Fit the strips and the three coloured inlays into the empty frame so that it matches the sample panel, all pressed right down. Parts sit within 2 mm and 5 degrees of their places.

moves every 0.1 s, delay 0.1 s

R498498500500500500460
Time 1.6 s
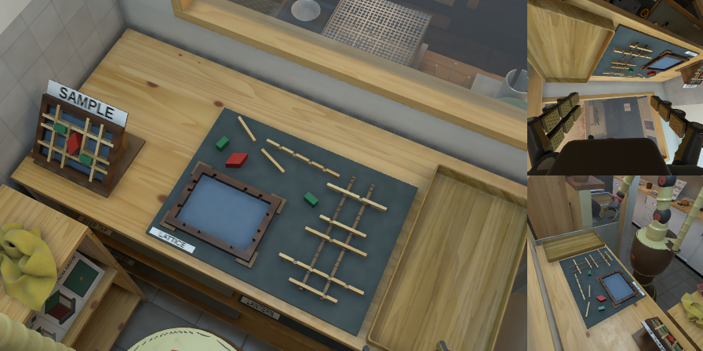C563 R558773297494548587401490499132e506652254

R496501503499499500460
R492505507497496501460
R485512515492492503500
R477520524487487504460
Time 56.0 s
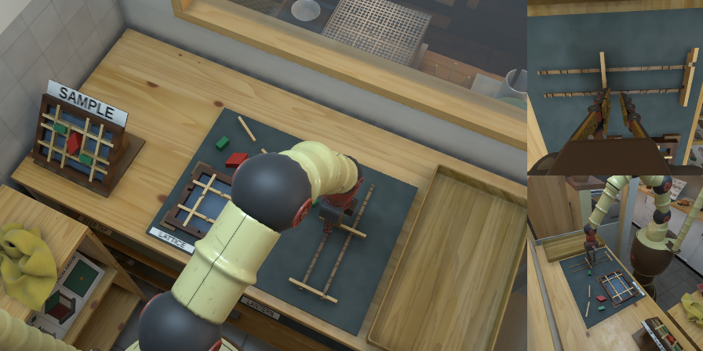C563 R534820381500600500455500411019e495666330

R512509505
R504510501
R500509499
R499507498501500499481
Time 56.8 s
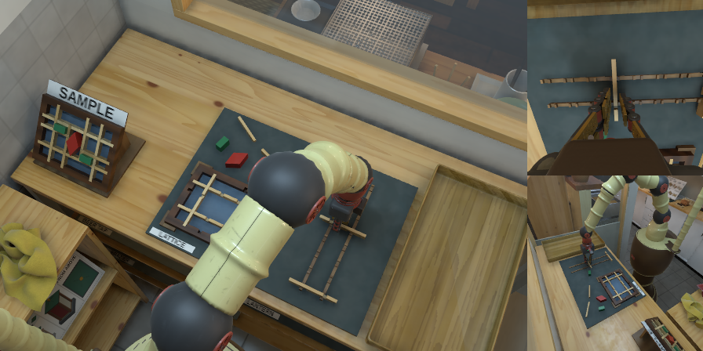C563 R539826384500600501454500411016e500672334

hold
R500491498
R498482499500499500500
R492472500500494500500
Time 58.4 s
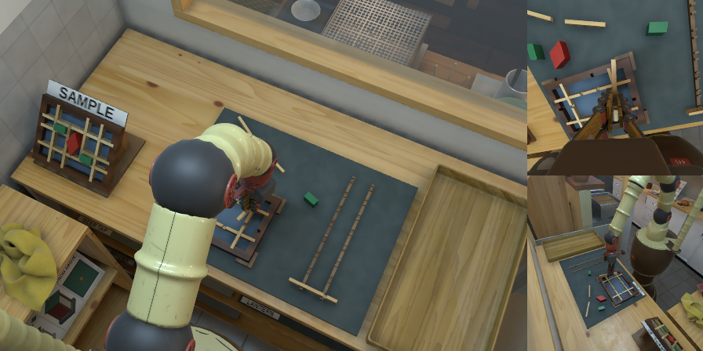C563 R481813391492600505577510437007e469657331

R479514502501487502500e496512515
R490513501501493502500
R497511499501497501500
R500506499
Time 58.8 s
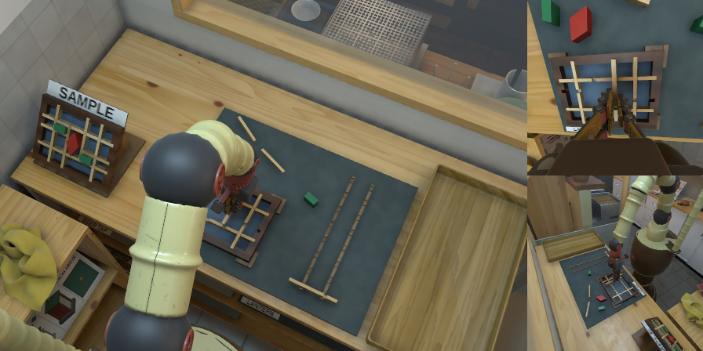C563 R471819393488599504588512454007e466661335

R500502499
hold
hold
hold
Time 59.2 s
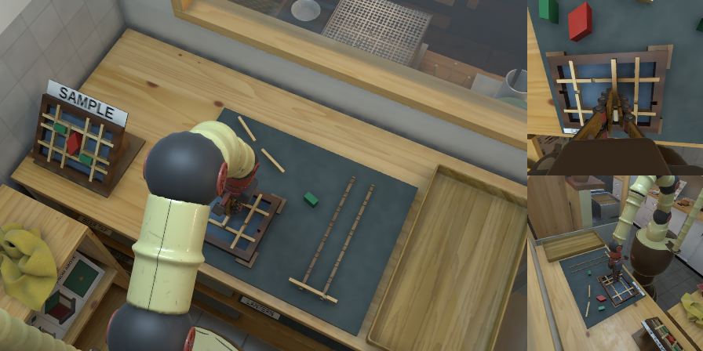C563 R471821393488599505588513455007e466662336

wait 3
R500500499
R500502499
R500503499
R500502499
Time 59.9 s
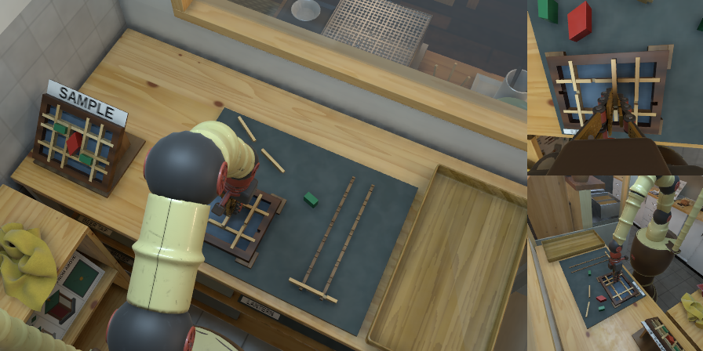C563 R471822393488599504588513455007e466663337

R500501499500500499500
R501500498499500498500
R501500497498500496500
R499501498497500494500
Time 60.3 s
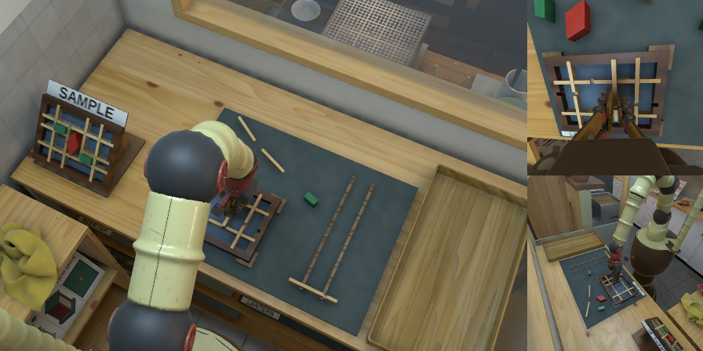C563 R471823393489599504588511455007e466663338

R498502499497500492500
R498504499497500494500
R499504500499500497500
R500501501
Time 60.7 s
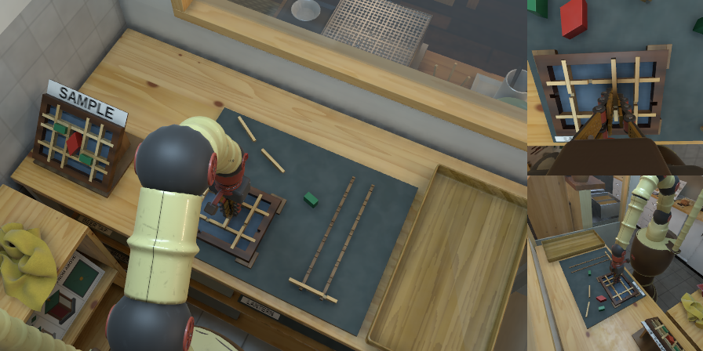C563 R470824393498600500589501454007e462664340

R501500500
hold
R501499498
R500499498
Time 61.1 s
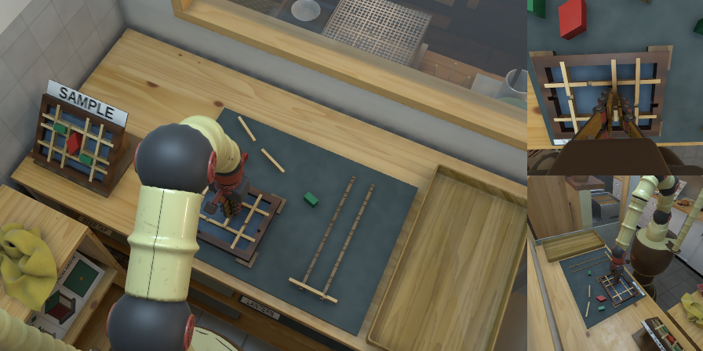C563 R470825393499600500589501455007e462665341

hold
R499501498
R500502499
R500503499
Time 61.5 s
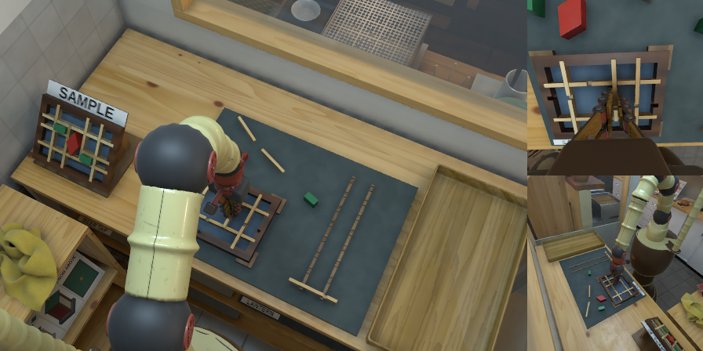C563 R470826393499600500589501455007e462665341

hold
R500500498
hold
hold
R500500498500500500514
R500499498500500500510
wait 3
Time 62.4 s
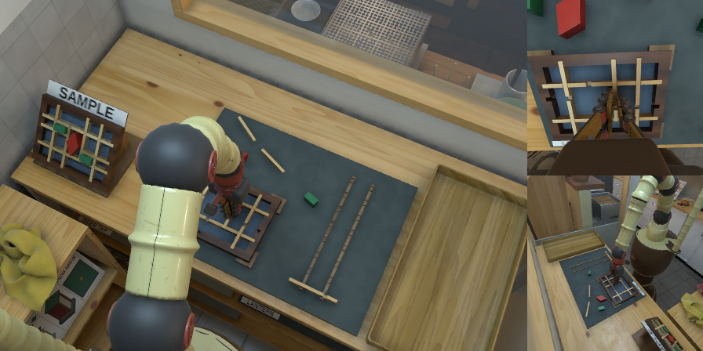C563 R470827393499600500589501455007e462666342

hold
hold
hold
hold
hold
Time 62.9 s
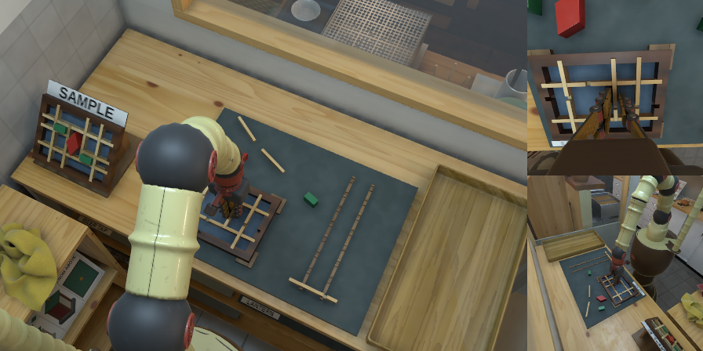C563 R470827393499600500589501455017e462666342

R500490499
R501481498500501500500
R504471494500505500500
R510468485500511500505
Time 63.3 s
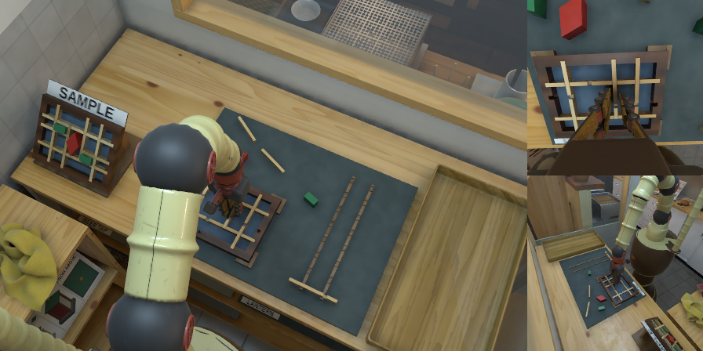C563 R470823393499600500589501454017e462663340

R521472471500521500500
R531480456500529500500
R537489448500536500500
R539494446499541500497
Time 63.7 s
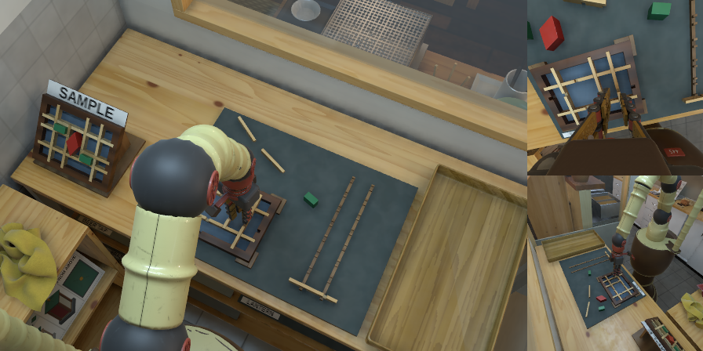C563 R479813382499600501573501432022e465654327

R539498445499543500500
R539499446499544499500
R538500446499543499500
R537501447499540499500
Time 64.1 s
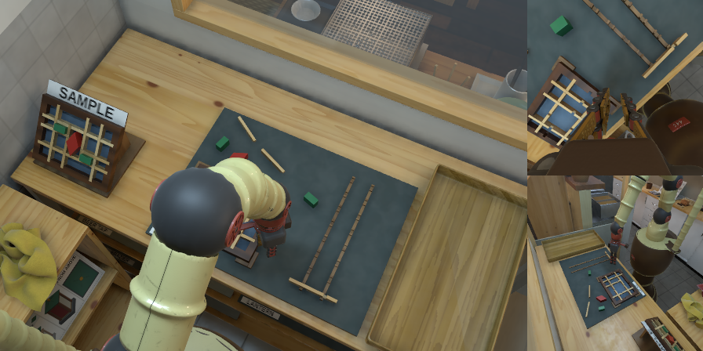C563 R496811360499600501520502402022e473650315

R534504451498534499500
R530506458498528499500
R523510468499521499500
R517513476499515499500
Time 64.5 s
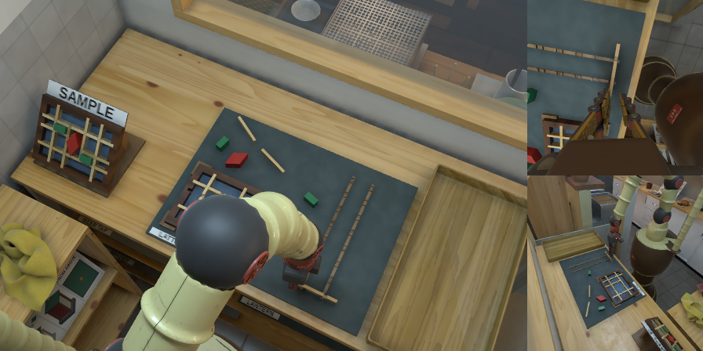C563 R510813341499600501470501405019e481649306

R510513485499509499500
R505511493499505499500
R501507498499503499500
R500503499
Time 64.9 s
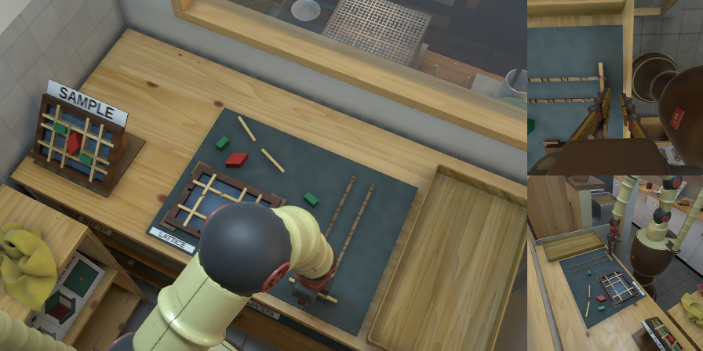C563 R516819334499600501455500411019e487652306

hold
hold
R500499499
hold
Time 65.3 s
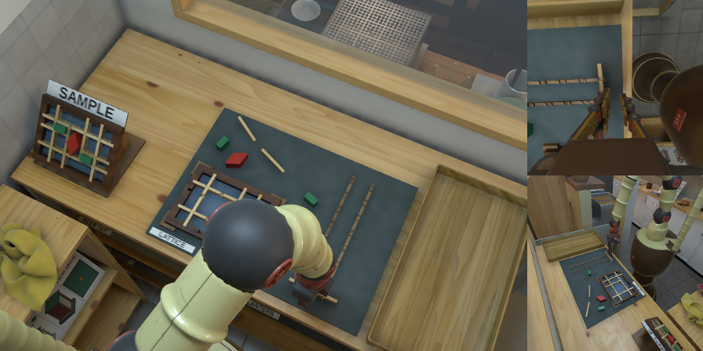C563 R516820334500600500454500411019e488653307

hold
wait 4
R506498503
R512498507
R517502509
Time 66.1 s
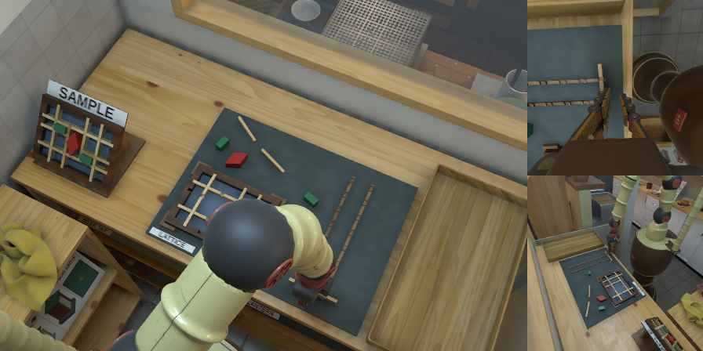C563 R517820335500600500454500411019e488653308

R518506509501499500500
R511509506
R503511501
R499510499
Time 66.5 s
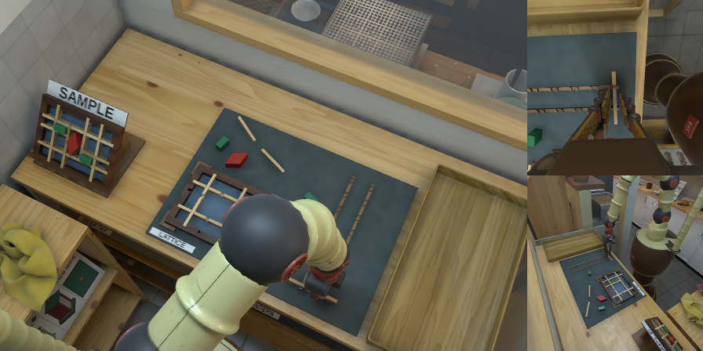C563 R523822339499600501455500411019e493657310

R499507499
hold
R500500499
hold
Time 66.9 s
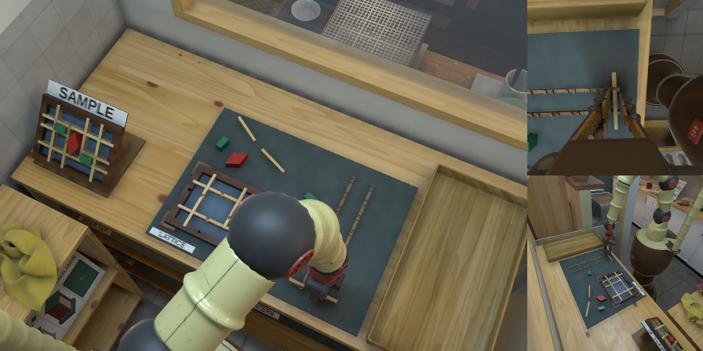C563 R523826339500600501455500411019e495659312

R500499499500500500481
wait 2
R499500499
hold
R500499499
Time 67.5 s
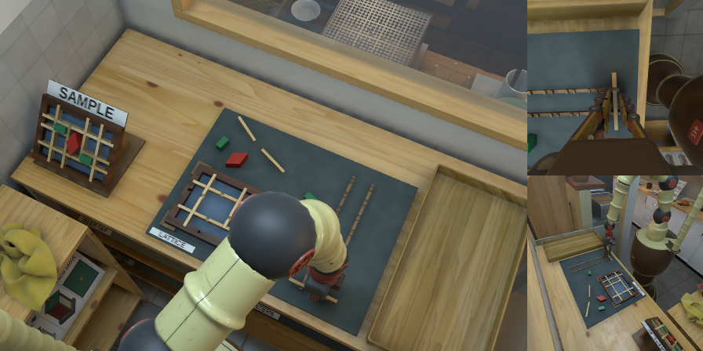C563 R523826339500600501455500411015e495659312

hold
hold
hold
hold
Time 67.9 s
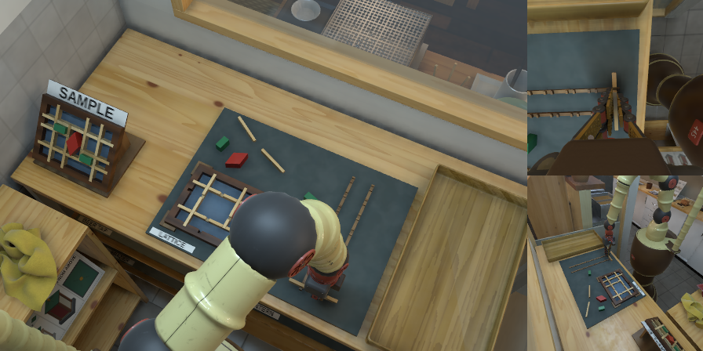C563 R523826339500600501455500411007e495659312

hold
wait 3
R499490499
R498481500500499500500
R493471505500495500500
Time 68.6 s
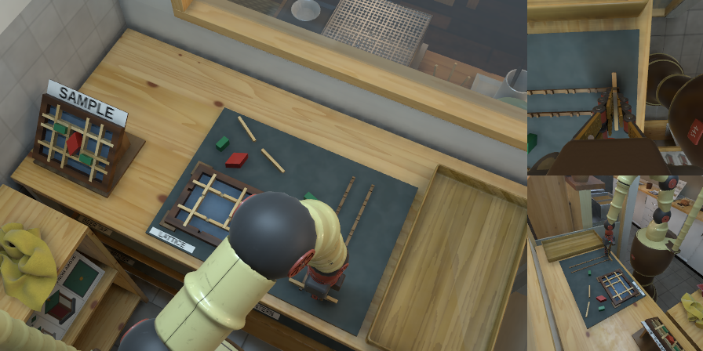C563 R523825339500600501455500411007e494659312

R485467512499489500500
R472471525498481500500
R459480536498475501500
R452489543497469501500
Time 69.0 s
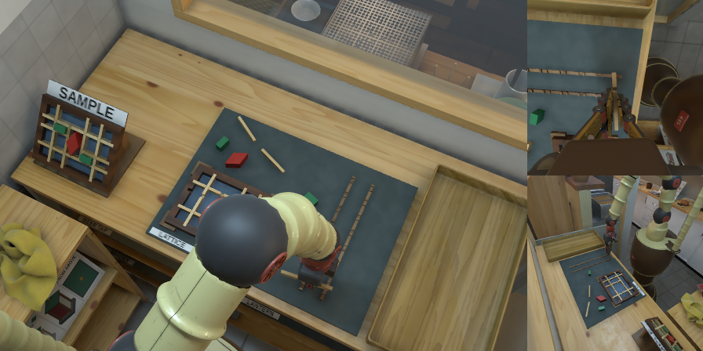C563 R517813344501600500469500405007e484651309

R451495545498466501500
R451498544498464501500
R451499542498463501500
R451499543498462501500
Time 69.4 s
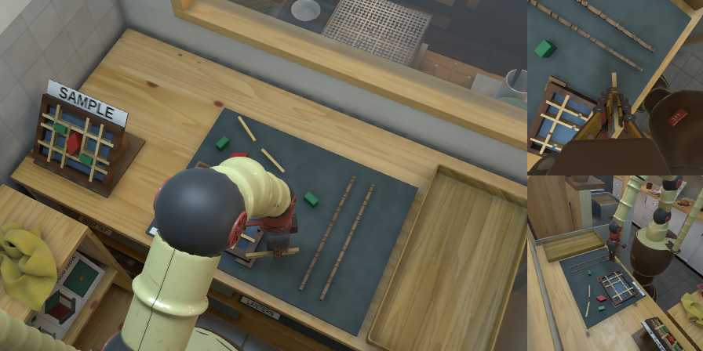C563 R496811362503600495516495401007e472651318

R451499543498463501500
R451500543498465500500
R453502541499467500500
R457505537499472500500
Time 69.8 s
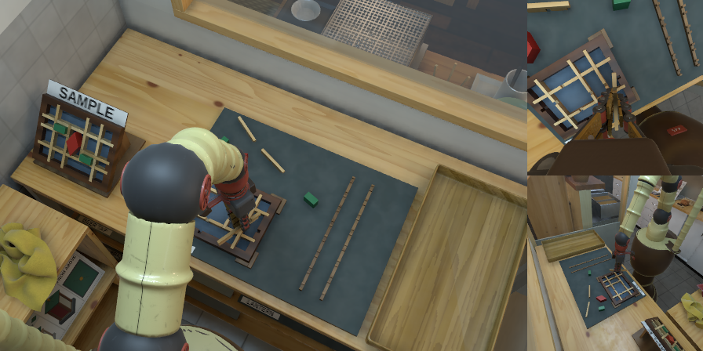C563 R475811380507600493564490423007e460654328

R463509533500477500500
R473514524500483500500
R482517515500488500500
R492516506501493500500
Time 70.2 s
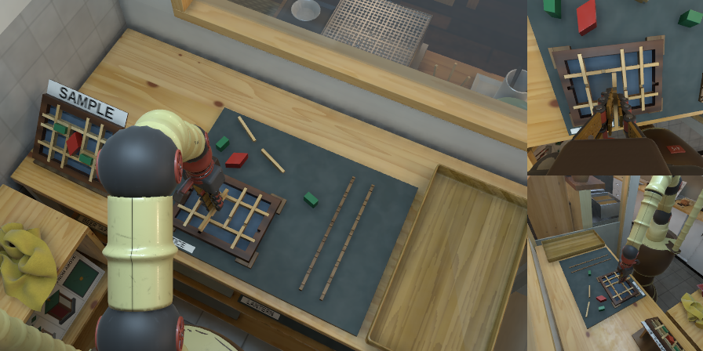C563 R459815394510599494585488449007e451659337

R498512501
R500505500
R500501499
hold
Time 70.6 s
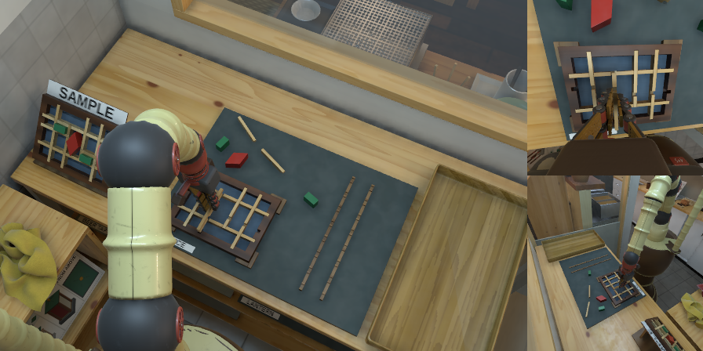C563 R457821396511599495588488455007e450663341

hold
hold
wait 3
R500500498
R499502499
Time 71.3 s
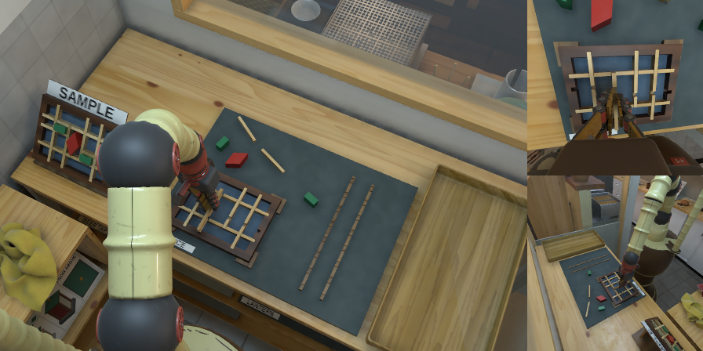C563 R457821396511599495588488455007e450663341

R499504499
R500503499
R500502498500500501500
R499500499501500502500
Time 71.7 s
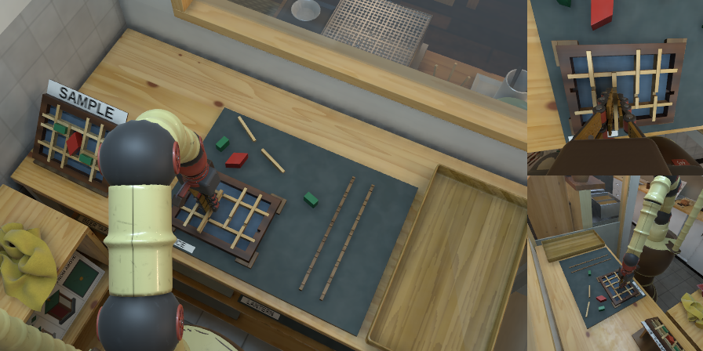C563 R457823396511599495588488455007e449665343

R499500499502500504500
R500500499503500507500
R502501498503501508500
R502503498503501506500
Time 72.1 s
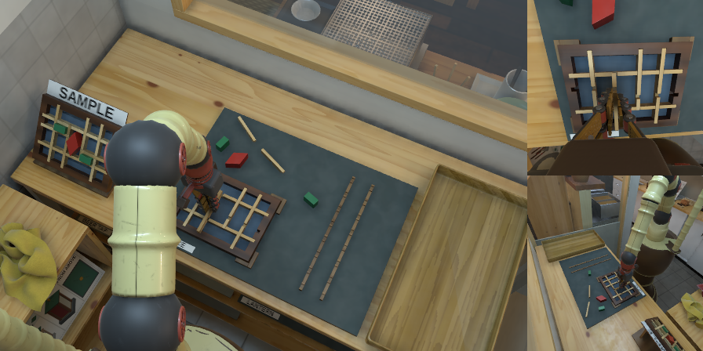C563 R456823396505600497589494455007e452664342

R502503498502500503500
R500502498
R499500497
hold
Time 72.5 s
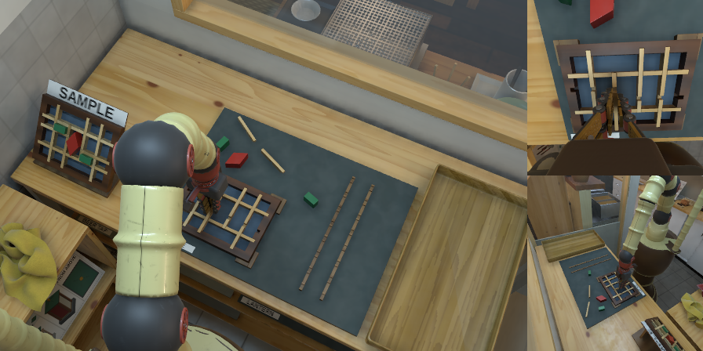C563 R457825395499600500589500454007e454665342

R499499498
R500500499
hold
R500502499
R500503499
